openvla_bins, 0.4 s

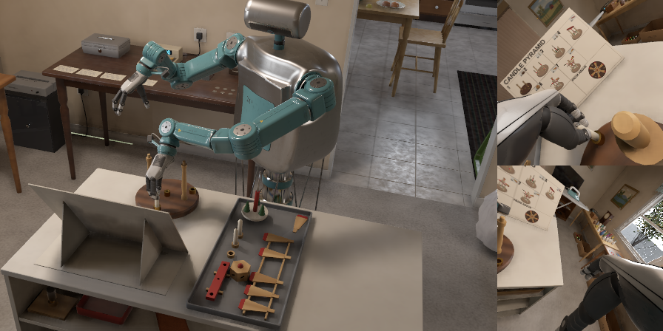R -432 -213 2060, -6 85 53, -83 25 -50, 96, tips 15 -12 123, 21 106 124, 4 106 125. L -310 96 1851, -5 88 47, 31 -43 85, 5, tips 16 -37 124, 21 -56 125, 4 -57 125. Base. Camera 1157, 6 -85 -53

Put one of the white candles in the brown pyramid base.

128 128 128 128 128 128 255 128 128 128 128 128 128 128 128 128 128 129 129 128 128 128 0 127 128 128 128 128 128 129 129 128 128 128 128
